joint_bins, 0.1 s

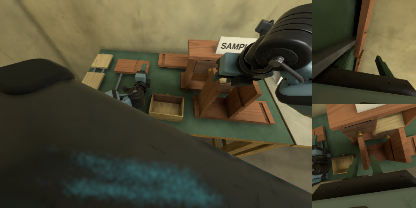R joints 92 21 -63 114 -120 101 59, 474 -28 242, 43 19 -88, 38 -93 -2, 36. L joints 29 39 -41 106 -43 -63 -3, 550 330 49, 92 36 -16, 14 6 99, 72. Torso joints 478. Base. Head 28 58. Camera 124 32 535, 47 25 -85, 47 -88 0

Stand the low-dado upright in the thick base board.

128 128 128 128 128 128 128 83 130 127 128 124 129 131 128 166 128 128 128 128 128 128
